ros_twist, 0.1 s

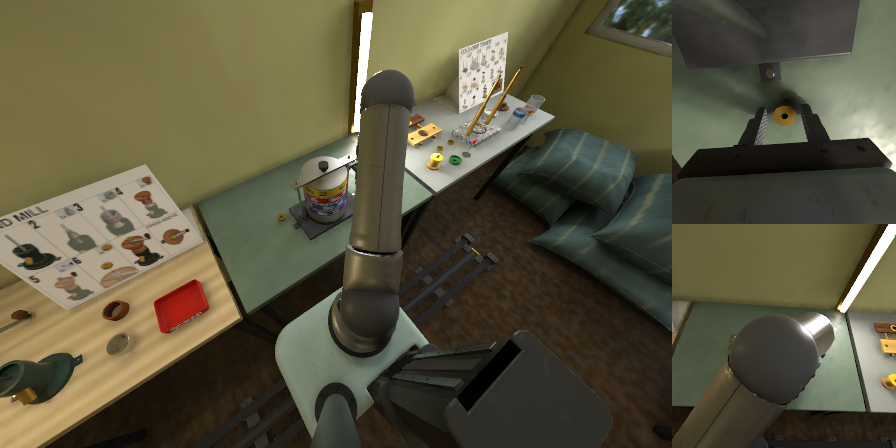R 467 -352 15, 0 1 -100, 100 0 0, 46. Camera -10 110 731, 45 -31 -84, -57 -82 0

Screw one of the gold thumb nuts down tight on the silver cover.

twist: {linear: {x: 0.000, y: 0.000, z: 0.000}, angular: {x: 0.00, y: 0.00, z: 0.00}}
gripper: {position: 0.000}
